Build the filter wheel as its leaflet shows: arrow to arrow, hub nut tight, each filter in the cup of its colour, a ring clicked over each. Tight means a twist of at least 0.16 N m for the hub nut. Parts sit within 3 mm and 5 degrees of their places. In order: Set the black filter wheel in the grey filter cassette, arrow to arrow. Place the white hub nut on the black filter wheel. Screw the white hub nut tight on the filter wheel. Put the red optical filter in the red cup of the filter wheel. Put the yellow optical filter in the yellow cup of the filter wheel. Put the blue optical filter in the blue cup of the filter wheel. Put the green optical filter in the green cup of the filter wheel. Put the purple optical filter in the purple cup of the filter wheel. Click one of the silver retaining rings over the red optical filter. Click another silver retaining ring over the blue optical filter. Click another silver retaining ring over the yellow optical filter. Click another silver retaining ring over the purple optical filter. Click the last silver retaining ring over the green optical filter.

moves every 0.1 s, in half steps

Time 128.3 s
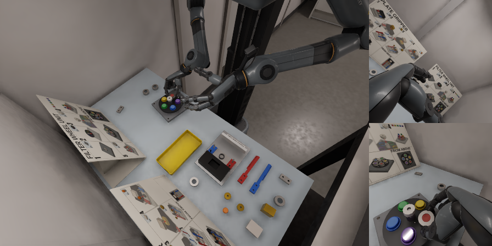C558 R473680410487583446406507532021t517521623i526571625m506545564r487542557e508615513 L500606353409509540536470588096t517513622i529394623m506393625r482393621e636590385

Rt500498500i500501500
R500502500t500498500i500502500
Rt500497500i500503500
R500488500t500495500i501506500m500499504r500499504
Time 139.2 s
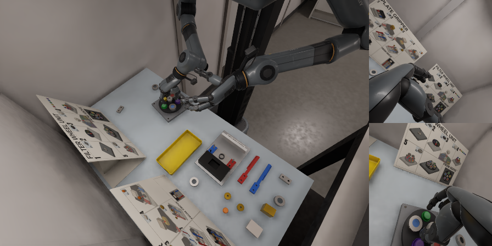C558 R471667393494600495405493471029t516515623i526576625m506545570r487541562e494615494 L500606352409509540536470588096t517513622i529394623m506393625r482393621e636589385

R451470583483494523500m500499504r500499504e471480608
R448494593492492524500e474474600
R447508591505494521500m500500501r500500501e478472580
R451516577521496516500m500500501r500500501e479478548
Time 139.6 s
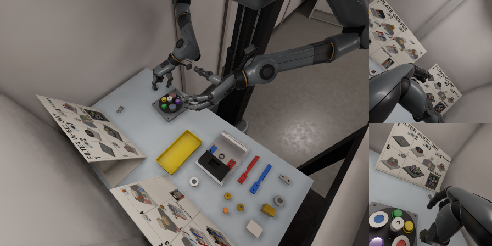C558 R461664409480597487408477468031t516514623i526579625m506544574r487540566e488610514 L500606353409509540536470588096t517513622i529394623m506393625r482393621e636589385

R458520562532498512500e481486519
R467522550536500506500
R471524542537502504500
R473526537539502503500
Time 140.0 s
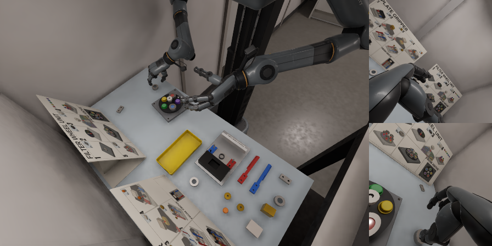C558 R451669424473595512410479461031t516514623i526579625m506544575r487540567e485608516 L500606352409509540536470588096t517513622i529394623m506393625r482393621e636589385

R475530532539502501500
R480538528536502500500
R483546525532502501500
R488550519522502501500
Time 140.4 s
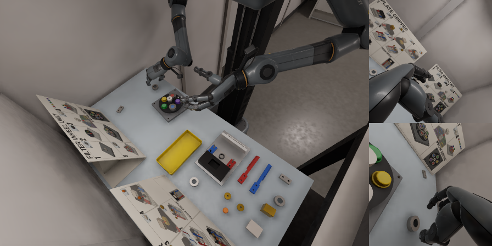C558 R446677431472588538410489458031t516514623i526579625m506544575r487540567e484610510 L500606353409509540536470588096t517513622i529394623m506393625r482393621e636589385

R493544509508500499500
R498526505
hold
hold
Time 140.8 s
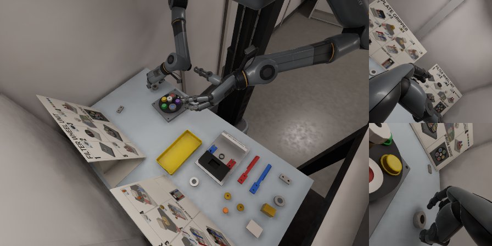C558 R445683433472587541410491458031t516514623i526579625m506544575r487540567e485610508 L500606353409509540536470588096t517513622i529394623m506393625r482393621e636589385

hold
hold
R498504501
R496510501e492498496
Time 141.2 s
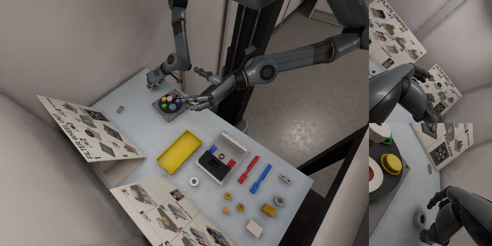C558 R445683433472587541410491458031t516514623i526579625m506544575r487540567e485610508 L500606352409509540536470588096t517513622i529394623m506393625r482393621e636589385

R497510503
R497510503
R497510503
R498510501
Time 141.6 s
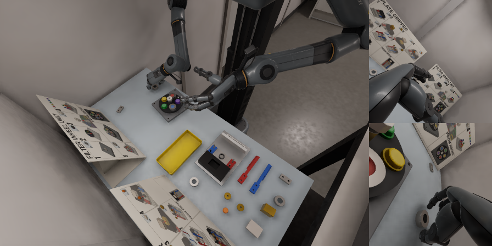C558 R444686434472587541410491458031t516514623i526579625m506544575r487540567e484610507 L500606353409509540536470588096t517513622i529394623m506393625r482393621e636589385

R498508501
R498510501
R498510501
R500510500
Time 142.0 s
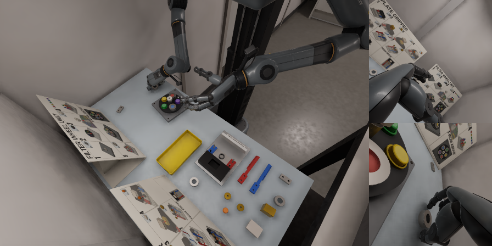C558 R444688434472587541410491458031t516514623i526579625m506544575r487540567e484611507 L500606352409509540536470588096t517513622i529394623m506393625r482393621e636589385

R500510500
R500500500
Rt502500500
R499500503
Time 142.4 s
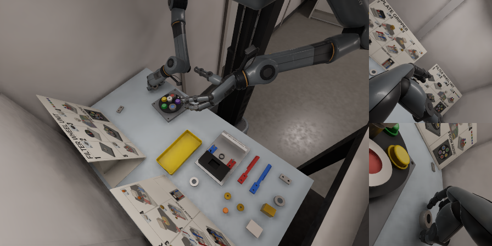C558 R444688433472587541410491458032t516513623i526579624m506544575r487540567e484611506 L500606352409509540536470588096t517513622i529394623m506393625r482393621e636589385

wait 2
Rt501500501
Rt501501501
R500498500t501505500i500496500
Rt500505500
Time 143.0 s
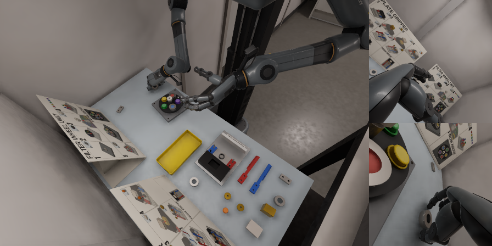C558 R444688433472587541410491458030t517515624i526578625m506544575r487540567e484611507 L500606352409509540536470588096t517513622i529394623m506393625r482393621e636589385

R500498500i500496501
R500498500t500504500i500496500
R500498500t500504500i500496500
Rt500504500i499494500
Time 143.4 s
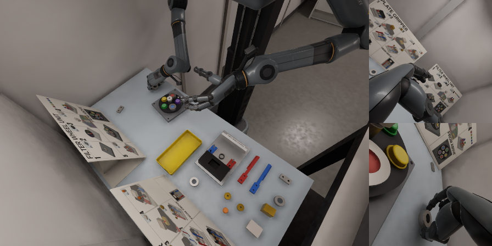C558 R444688434472587541410491458022t517520624i526573625m506544575r487540567e484611507 L500606353409509540536470588096t517513622i529394623m506393625r482393621e636589385

Rt500504500
Rt500501500i500499500
Rt501507498i500494498m500500499r500500499
Rt501514497i499488497m500500497r500500497
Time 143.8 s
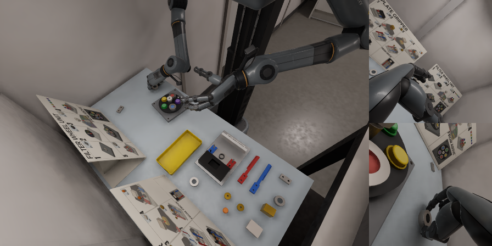C558 R444687433472587541410491458019t517522623i526571625m506544574r487540566e484611507 L500606353409509540536470588096t517513622i529394623m506393625r482393621e636589385

Rt502517496i499484496
Rm500500497r500500497
Rt503517496i499483495m500500497r500500497
R500486500m500500497r500500497
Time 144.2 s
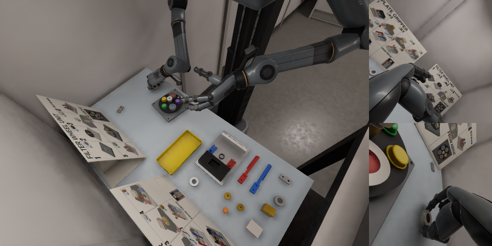C558 R444687434472587541410491458017t516523623i526570625m506544570r487540562e484611507 L500606352409509540536470588096t517513622i529394623m506393625r482393621e636589385

R500468500m500500497r500500497
R507450489500494500500
R515436476499486498500m500500497r500500497
R523440462497478499500
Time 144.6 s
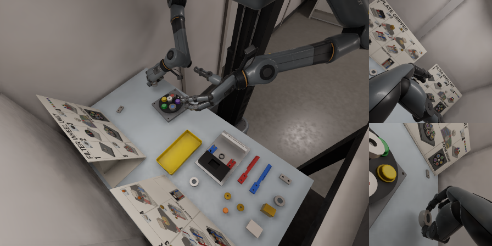C558 R446676430470587538413491452017t516523623i526570625m506544567r487540559e483609510 L500606353409509540536470588096t517513622i529394623m506393625r482393621e636589385

R528456454497472499500
R530468447500466500500m500500497r500501499e480492492
R530474442500466500500e478492487
R532482442500466500500e483496483
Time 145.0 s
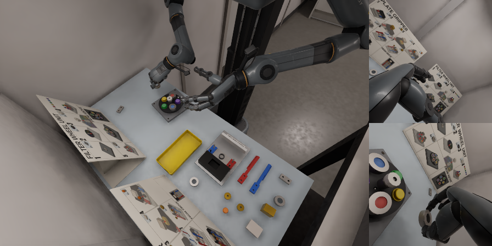C558 R452669420462587531425491434017t516523623i526570625m506544564r487541558e480608509 L500606352409509540536470588096t517513622i529394623m506393625r482393621e636589385

R536488440500466500500m500501499r500501499e486500479
R535498443501466502500e487500475
R533510444501468502500
R523522458501478502500
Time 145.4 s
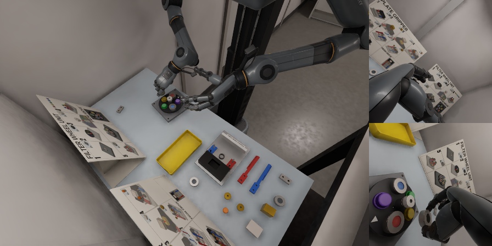C558 R460670406454587520446491417018t516523623i526570625m506545563r487542557e477608503 L500606353409509540536470588096t517513622i529394623m506393625r482393621e636589385

R513532476500490500500
R506526492
hold
hold
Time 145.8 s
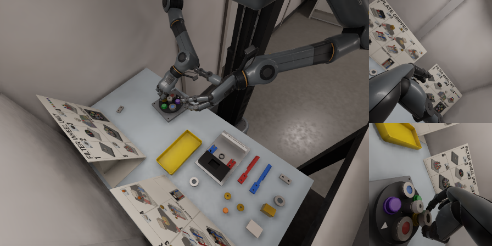C558 R461674404454586519448491415018t516523623i526570625m506545563r487542557e478609500 L500606352409509540536470588096t517513622i529394623m506393625r482393621e636589385

hold
hold
R502504499
R504508499
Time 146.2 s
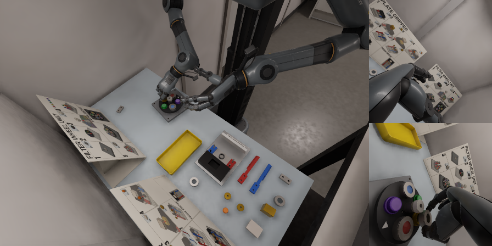C558 R461674404454587519448491415018t516523623i526570625m506545563r487542557e478609500 L500606352409509540536470588096t517513622i529394623m506393625r482393621e636589385

R504508501
R503510501
R502510499
R502510499t504517496r500501500
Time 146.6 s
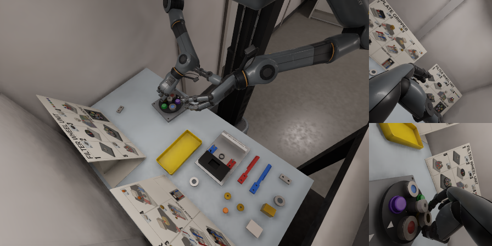C558 R462676404454587519448491415018t516523623i526570625m506545563r487542557e479609499 L500606353409509540536470588096t517513622i529394623m506393625r482393621e636589385

R500510500
R500510500
R500510500
R500510500
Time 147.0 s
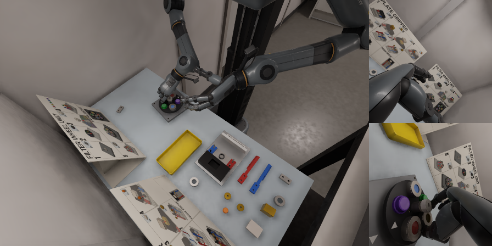C558 R462679404454587519448491415018t516523623i526570625m506545563r486543557e480610499 L500606352409509540536470588096t517513622i529394623m506393625r482393621e636589385

R498512501
R500512500
R501514502
R501516502
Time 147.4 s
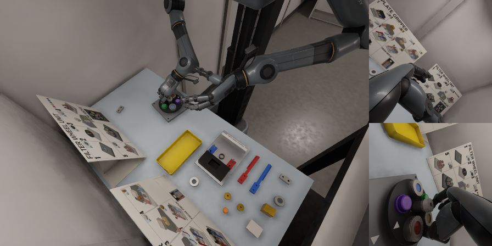C558 R462680404453586519448490415018t515523623i526569624m506545563r486543557e480610498 L500606353409509540536470588096t517513622i529394623m506393625r482393621e636589385

R499500498500500500500
R500500500t506517497
hold
hold
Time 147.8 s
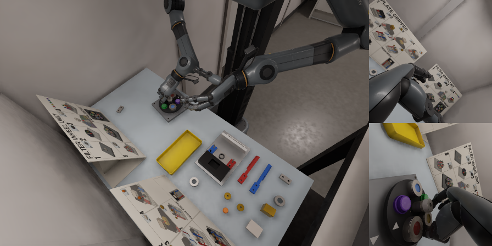C558 R462679403453586519448490415018t516523623i526569624m506545563r486543557e480610499 L500606353409509540536470588096t517513622i529394623m506393625r482393621e636590385

hold
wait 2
Lm500502500
Lm500519499r501511502
Lm500544486r504542495
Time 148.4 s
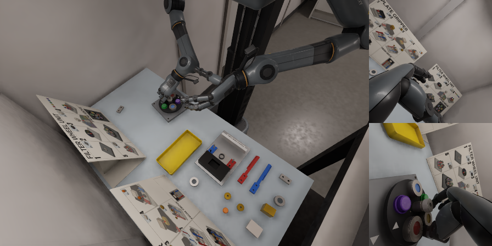C558 R462679403453586519448490415018t516523624i526569624m506545563r486543557e480610499 L500606353409509540536470588096t517513622i529394623m506398625r482395621e636589385

Li500501500m500556464r505564468
Lm500544457r504554450
Lm500521467r501527455
hold
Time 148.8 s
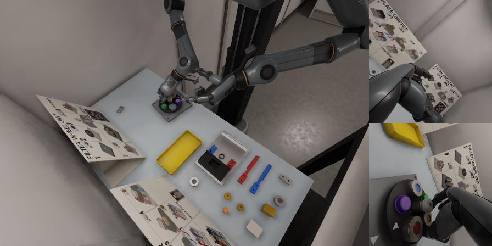C558 R462679403453586519448490415018t516523624i526569624m506545563r486543557e480610499 L500606353409509540536470588071t517513622i529395624m506455583r487460578e636589385

Lm500502493r500501492
Rt506517496i499485496 Lm500500495r500499495
R501504502502498499500t503508499i499493499 Lr500499496
R500504500t500499500i500501500
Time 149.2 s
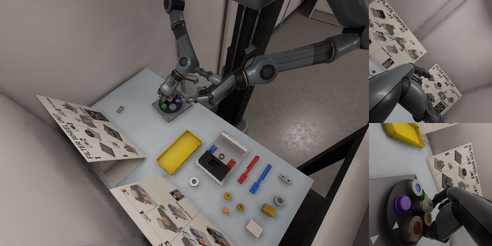C558 R462679404453586519448490415018t516523624i526570625m506545563r486543557e480610499 L500606353409509540536470588071t517513622i529395624m506456575r487460568e636589385

R500504500500498500500
Rt500498500i500501500
Rt500498500i500502500
Rt500497500i500503500
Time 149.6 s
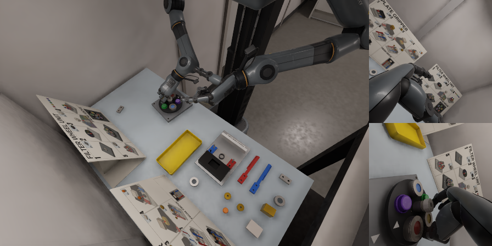C558 R462680403453586518449490415022t515520624i526572625m506545563r486543557e480610499 L500606353409509540536470588071t517513622i529395624m506456575r487460567e636589385

R498488501t501493500i501507500m500499505r500498504
R498468501t502493500i501508500m500498507r500498506
R489446500494504500500t501496500i500504500m500499508r500498507
R477430502488510502500t501500500i500500501m500500506r500499506
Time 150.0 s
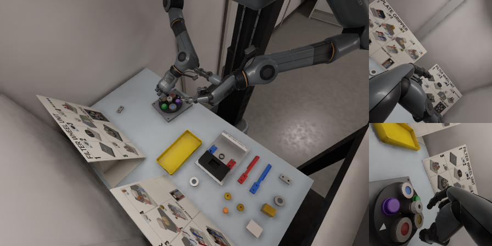C558 R460671403453587516447488416030t517514624i526579625m506543571r487541563e479609501 L500606352409509540536470588071t517513622i529395624m506456575r487460567e636589385

R467430503482514504500t500501500i500498500m500501504
R465444504476520504500t500499500i500500501m500500503e492492518
R461456503473524503500i500501500m500500502r500500501 L501510491499500498500
R458460502473524501500i500502500r500500501 L500528477499500496500
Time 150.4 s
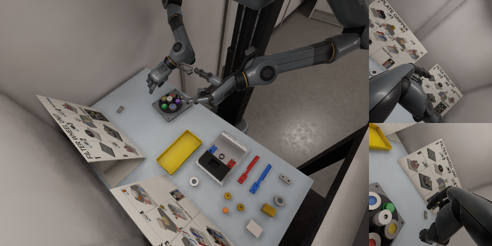C558 R452659404454588508436473428030t517514624i526578625m506544575r487540566e477608505 L500607351409510540536470588071t517513622i529395624m506456575r487460567e636589384

R458464502473524501500 L500546460497498486500
R458464502471524502500 L504562446493494475500i500501501
R456466503473524501500 L504568439490492467500t500494502i499511502
R455466503473524501500 L503572437489492464500t500489502i498517502
